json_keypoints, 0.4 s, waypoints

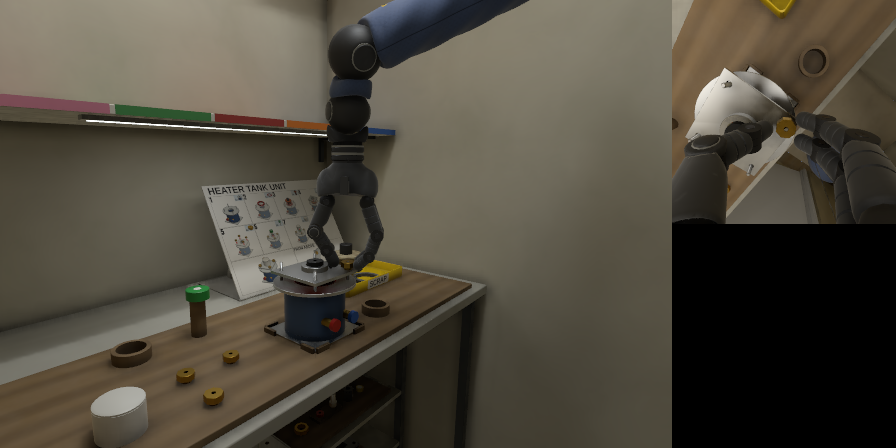R 835 -240 156, 0 0 -100, -83 -56 0, 26, tips 0 -25 177, 15 24 178, -15 24 178. Base. Camera 369 310 344, 66 -73 -17, -74 -67 1
{"arm": {"points": [835.2, -239.9, 275.7, 854.2, -226.8, 155.7, 815.8, -252.9, 155.8], "thumb": [0.0, -25.0, 176.7], "index": [15.2, 23.8, 178.0], "middle": [-15.2, 24.1, 177.9]}, "base": [0.0, 0.0, 0.000]}

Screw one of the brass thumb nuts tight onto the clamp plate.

{"arm": {"points": [835.5, -240.5, 275.3, 848.9, -231.1, 155.3, 821.5, -249.7, 155.3], "thumb": [0.0, -18.7, 176.7], "index": [15.2, 16.3, 178.0], "middle": [-15.2, 16.6, 178.0]}}
